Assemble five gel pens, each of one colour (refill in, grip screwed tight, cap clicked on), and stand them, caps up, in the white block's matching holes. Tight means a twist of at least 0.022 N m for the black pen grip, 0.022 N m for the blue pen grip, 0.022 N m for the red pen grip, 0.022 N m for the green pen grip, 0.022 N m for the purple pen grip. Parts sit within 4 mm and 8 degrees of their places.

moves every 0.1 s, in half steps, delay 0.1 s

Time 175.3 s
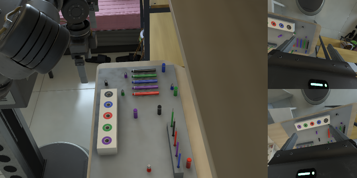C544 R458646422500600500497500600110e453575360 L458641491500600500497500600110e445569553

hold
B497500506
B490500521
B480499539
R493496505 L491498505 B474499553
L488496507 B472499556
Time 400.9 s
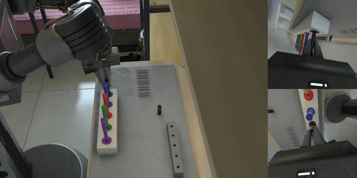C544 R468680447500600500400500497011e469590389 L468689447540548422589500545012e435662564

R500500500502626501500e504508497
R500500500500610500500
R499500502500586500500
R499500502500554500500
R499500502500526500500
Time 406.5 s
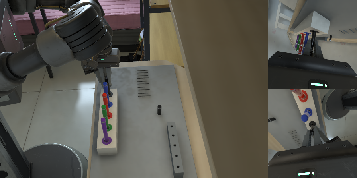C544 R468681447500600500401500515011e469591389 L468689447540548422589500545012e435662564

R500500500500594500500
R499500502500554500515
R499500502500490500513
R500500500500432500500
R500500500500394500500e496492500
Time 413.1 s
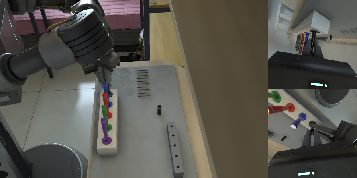C544 R468681447500600500420500560011e470593388 L468689447540549422589500545012e435662564

R498500499500522500500
R500500500499534502500
R500500500499536502500
R499500502500528500500
R499500502500516500500
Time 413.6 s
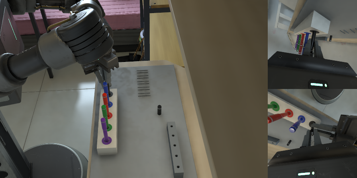C544 R468681447500600500435500576011e470592388 L468689447540549422589500545012e435662564

R499500502500508500500
hold
R500500500
hold
R500500500502502501515 L500500500500498500516
hold
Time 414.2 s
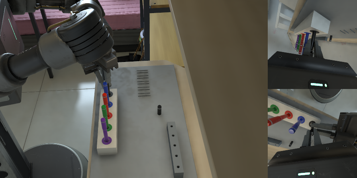C544 R468681447500600500439500579011e470593389 L468689447539548422589500545012e435662564

hold
hold
hold
hold
R498498499 L500498500
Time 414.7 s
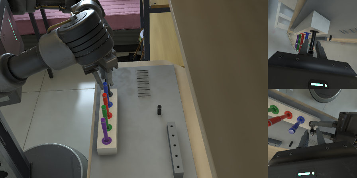C544 R468681447500600501440499580026e470593388 L468689447540548422589500546028e435663564

R498490499 L499490506
R500476500 L498478517
R505456498500494500500e479462498 L498452539
R513442495500488500500e466440492 L497428561500502500532
R535456488498468499500e470452488 L497406579
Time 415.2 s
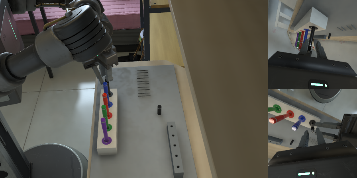C544 R469675447500600501438499578026e468590387 L468683452540548422589500546028e434659567

R557484479500448500506e489484486 L494400584
R588524467500424500500e507516486 L497408579
R607552459500410500500e519532489 L500424563
R618570456501400498500e523542498 L500452540
R618570456501398498500e523542507 L500472522
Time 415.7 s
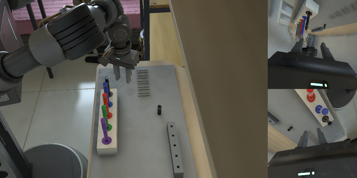C544 R487677440499600500406499534032e466587385 L467662470540548422589500545060e427640583

R617570457499398497500e529554510
R611566461500404496500e532566511 L501496503
R593558466499420497500e528562512
R570546472501438498500e520550510 L500500500
R541526485501462498500e513532506
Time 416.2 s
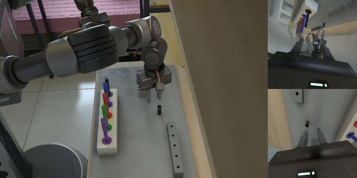C544 R513693430499600500409499458032e473600387 L467660472539549422589500545060e425637586

R518510495e507520499
R504502500499496497500e503508499
R500500500e501504498
hold
hold
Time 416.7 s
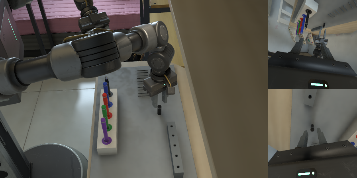C544 R517695429500600500415500448032e475605387 L467660472539549422589500545060e425637586

hold
hold
R498508499
R500516500
R500530500
R500538500500498500500
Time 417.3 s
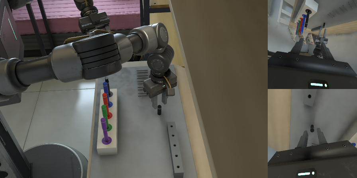C544 R517697429500600500415500448032e475606387 L467660472539549422589500545060e425637586

R500536500
R500526500500500500468
R500514500
R500506500
hold
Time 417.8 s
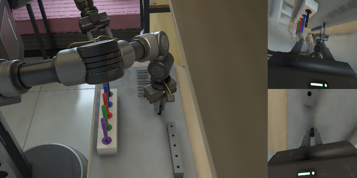C544 R517704429500600500415500447014e477611388 L467660472539549422589500545060e425637586

R500502500
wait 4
R497496501500498500500
R495490502500492500500
R481472506500478500500
R465456512500460500500
R446438520500438500500
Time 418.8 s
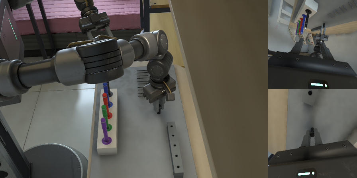C544 R515702429500600500418500442014e476609387 L467660472539549422589500545060e425637586

R432432524500420500500e474430494
R423430529499410502500
R419432529499408502500
R415434532499408502500
R413436531500408500500
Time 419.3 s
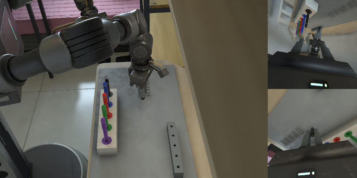C544 R500686435500600500470500405014e470593385 L467660472539548422589500545060e425637586

R411440532499406502500e463438506
R411444532499408502500e463442511
R412452533499412502500e465448512
R418458531501420503500e470454512
R435468524501436503500
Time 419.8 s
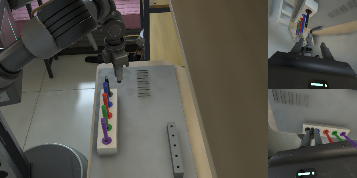C544 R478672443501600500545499411014e461579387 L467660472539549422589500545060e425637586

R454478515502456501500
R476490508500476500500
hold
hold
hold
